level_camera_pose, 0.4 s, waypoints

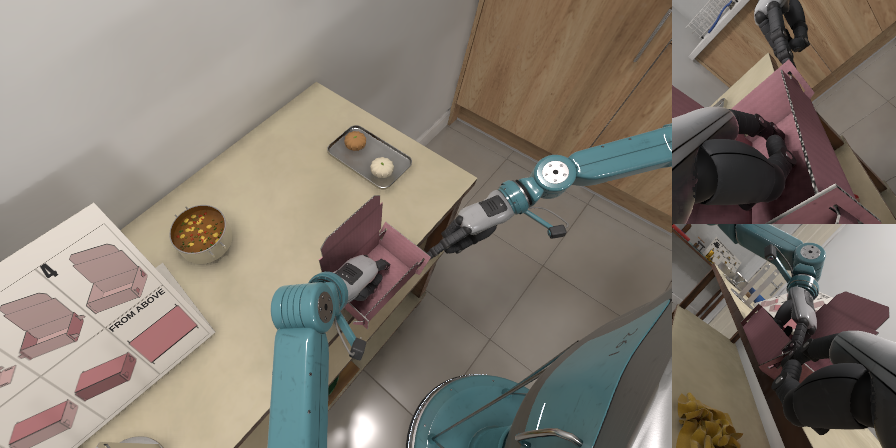R 181 689 344, -49 85 -18, -80 -53 -30, 0, tips 32 78 95, 29 109 122, 5 40 64. L 11 690 259, 6 100 8, -56 10 -82, 0, tips 32 -78 94, 29 -113 120, 6 -41 64. Base. Camera 1511, -5 86 51, 100 5 0
R545672336451585482420447470000t500500500i500500500m500500500 L503673315506600508444510418000t500500500i500500500m500500500 B500500500

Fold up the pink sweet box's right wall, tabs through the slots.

R544671336452586481420449467000i500502499 L502675314503600504444504417000i498518505
